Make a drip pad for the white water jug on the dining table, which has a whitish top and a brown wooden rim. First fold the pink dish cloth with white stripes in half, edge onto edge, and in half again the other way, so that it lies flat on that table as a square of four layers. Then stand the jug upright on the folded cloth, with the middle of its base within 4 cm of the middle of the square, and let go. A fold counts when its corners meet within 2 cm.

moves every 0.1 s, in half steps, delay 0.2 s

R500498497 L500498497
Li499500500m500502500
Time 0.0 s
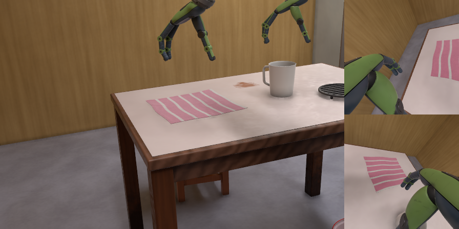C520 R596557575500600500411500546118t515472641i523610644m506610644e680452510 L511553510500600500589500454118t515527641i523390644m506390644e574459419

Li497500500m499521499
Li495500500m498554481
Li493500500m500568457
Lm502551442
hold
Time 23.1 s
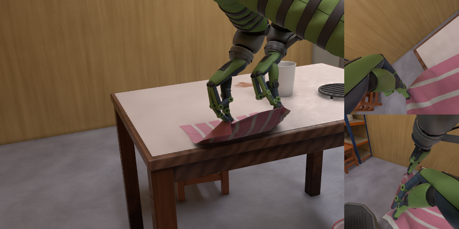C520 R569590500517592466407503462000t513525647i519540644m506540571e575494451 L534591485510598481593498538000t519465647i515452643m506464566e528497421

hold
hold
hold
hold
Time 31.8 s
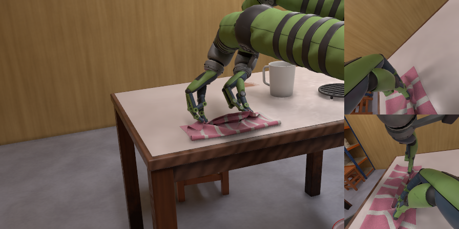C520 R556607543524572435405503469000t515525647i519540644m506539571e572507517 L520607531509597479595498532000t519465646i516452643m506463566e546527455

R519468449e502466460 L516466449e465460459
R515476455e501474466 L515476455e471470467
R513482464e500480474 L514482463e480476475
R509488473 L510490471
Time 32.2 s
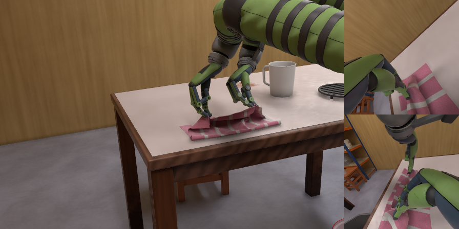C520 R559601535524572435405503468000t515525647i519540644m506539571e573500510 L523600522509598480595497531000t519465646i516452643m506463566e539518447

R504496486 L504496486
R498504501 L498504501
R495512517 L494512518
R491520527 L491520527
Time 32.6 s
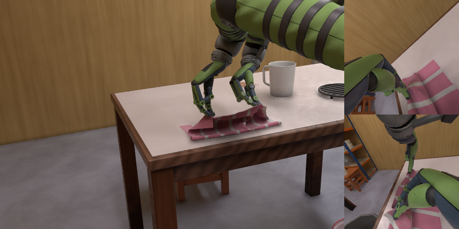C520 R560599531524572435405503468000t515525647i519540644m506539571e573499508 L524599518510597480595497531000t519465646i516452643m506463566e537516445

R489526534 L490528536
R487530541 L488530540
R485532542e494548538 L487532541
R487532541e496546537 L487532541
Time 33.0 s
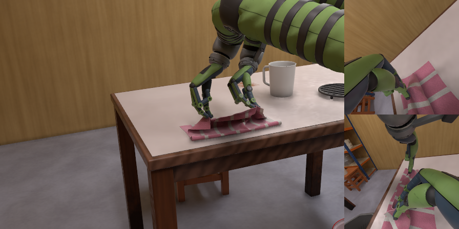C520 R558603536525572435405504468000t515525647i519540644m506539571e572504514 L523603524510597479595497531000t519465646i516452643m506463566e541522450

R489530537e496542531 L487528536
R492524532e500534528 L489524531
R493518523e499528521 L492516522
R494510515 L494512515
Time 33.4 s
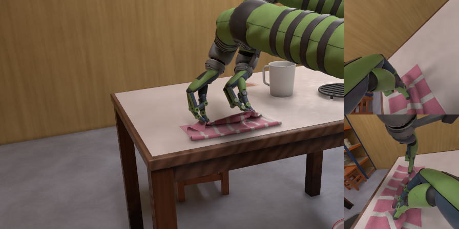C520 R556609544525572435405504468000t515525647i519540644m506539571e571511520 L520609531510597479595497531000t519465646i516452643m506463566e548530457

R498504507 L498504507
L500502503501500502500
L502500499
R500498497
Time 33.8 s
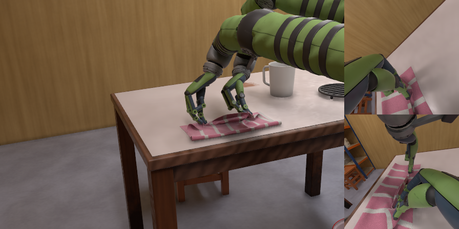C520 R555611547525572435405504468000t515525647i519540644m506539571e571513522 L519611534510597479595497531000t519465646i516452643m506463566e550534459

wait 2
Lt497486499i502513495
Rt501505500i498497496m501498500 Lt496496500i500503497m500501502
Rt500491500i497519500m501498503 Lt495515501i499485501m500503508
Rt500481499i497532500m500495507 Lt495527500i499473501m500504511
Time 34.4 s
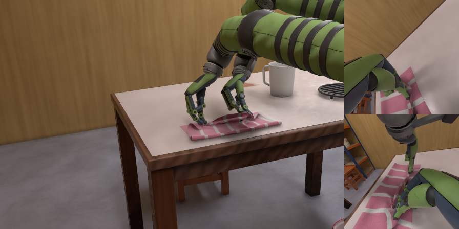C520 R555611547525572435405503468000t515525647i519540644m506539571e571513522 L519611534509597480595497531000t520465646i516452643m506463566e550533459

Rt499480498m500497506 Lt497530499i500473501m500502511
Rt499487498i499520500 Lt498519498i500484500m500500508
Rm500500503 Li500495500m500498505
Rt499499500i500504500 Lt499502500m501500503
